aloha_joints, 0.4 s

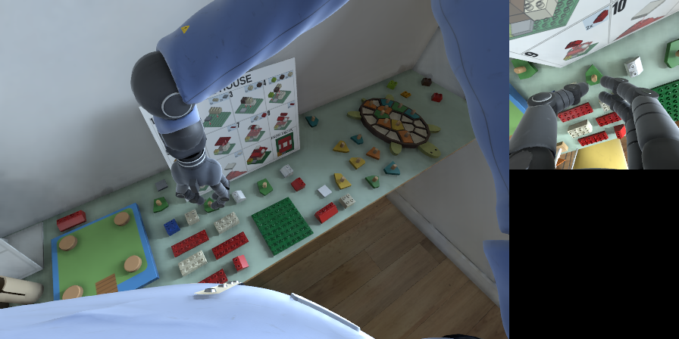R joints 111 -8 -104 127 -64 7 -61, 375 207 61, -1 0 -100, 26 -97 0, 18, tips 0 -21 176, 15 19 178, -15 19 178. Torso joints 604. Base. Camera 126 15 609, 56 13 -82, 22 -97 0
[1.936, -0.145, -1.811, 2.210, -1.123, 0.128, -1.061, 0.12, 0.000, -0.021, 0.176, 0.015, 0.019, 0.178, -0.015, 0.019, 0.178, 0.604, 0.000, 0.000, 0.000]

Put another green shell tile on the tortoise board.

[1.934, -0.144, -1.814, 2.212, -1.122, 0.122, -1.062, 0.12, 0.000, -0.021, 0.176, 0.015, 0.019, 0.178, -0.015, 0.020, 0.178, 0.604, 0.000, 0.000, 0.000]
